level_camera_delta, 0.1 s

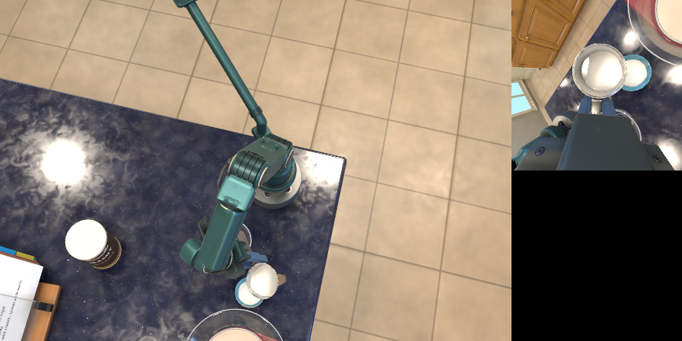R -4 1145 205, 52 85 8, -78 51 -38, 17. Camera 1237, -1 94 35, 100 1 0

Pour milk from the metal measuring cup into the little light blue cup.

R507496504490499519483
